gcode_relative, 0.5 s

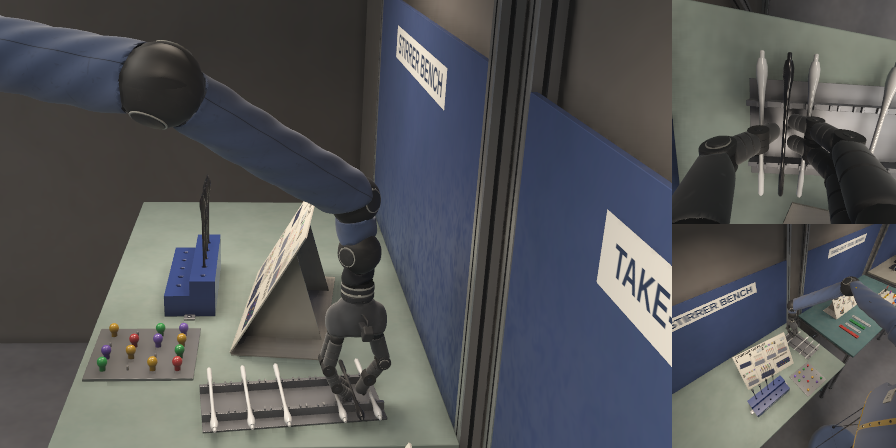R 845 -532 39, 0 0 -100, -98 20 0, 9, tips 0 -17 177, 15 15 178, -15 15 178. Base. Camera 268 -1819 866, 36 87 -34, 93 -37 3

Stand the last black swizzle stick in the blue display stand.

G91 G1 X-0.8 Y0.0 Z-3.6 A0.0 B0.0 C0.0 S0.3
M100 (thumb) 0.0 4.2 0.1
M100 (index) 0.0 -3.7 0.1
M100 (middle) 0.0 -4.4 -0.2
